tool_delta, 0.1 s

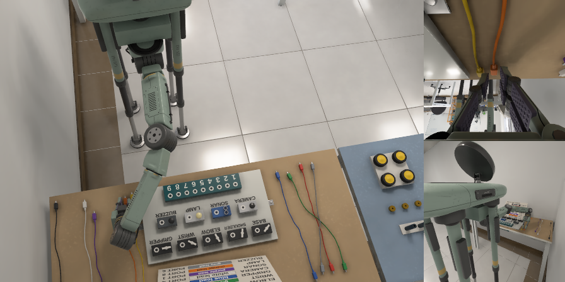R -264 1496 372, -15 73 67, -98 -2 -19, 20. Base. Camera 1533, 5 92 40, 100 -6 0

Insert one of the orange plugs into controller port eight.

R507500507500500500500
